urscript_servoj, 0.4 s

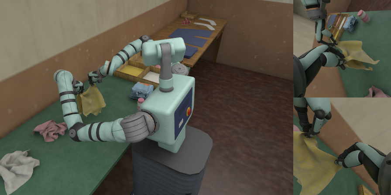R joints 110 49 -94 108 74 -82 121, 565 -52 279, 26 0 -97, 97 0 26, 0, tips 18 33 105, 18 42 105, 4 38 104. L joints 66 24 -15 86 107 -119 -7, 563 73 279, 26 0 -97, 0 100 0, 0, tips 15 -46 102, 19 -54 105, 4 -30 100. Torso joints 251. Base. Camera -268 764 1016, 38 -70 -60, -87 -49 2
servoj([1.9225, 0.8468, -1.6441, 1.8855, 1.2932, -1.4377, 2.1068]) # right
rq_move(255) # right
set_thumb([0.018, 0.033, 0.105]) # right
set_index([0.018, 0.042, 0.105]) # right
set_middle([0.004, 0.038, 0.104]) # right
servoj([1.1533, 0.4270, -0.2573, 1.4941, 1.8618, -2.0683, -0.1161]) # left
rq_move(255) # left
set_thumb([0.015, -0.046, 0.102]) # left
set_index([0.019, -0.054, 0.105]) # left
set_middle([0.004, -0.030, 0.100]) # left
set_torso([0.251])
set_base([0.000, 0.000, 0.0000])

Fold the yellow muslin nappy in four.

servoj([1.9220, 0.8491, -1.6440, 1.8878, 1.2921, -1.4372, 2.1072]) # right
set_thumb([0.017, 0.063, 0.089]) # right
set_index([0.016, 0.024, 0.095]) # right
set_middle([0.005, 0.030, 0.099]) # right
servoj([1.1542, 0.4262, -0.2584, 1.4948, 1.8610, -2.0683, -0.1145]) # left
set_thumb([0.017, -0.068, 0.089]) # left
set_index([0.017, -0.036, 0.098]) # left
set_middle([0.004, -0.029, 0.100]) # left
set_base([0.004, -0.073, 0.0001])
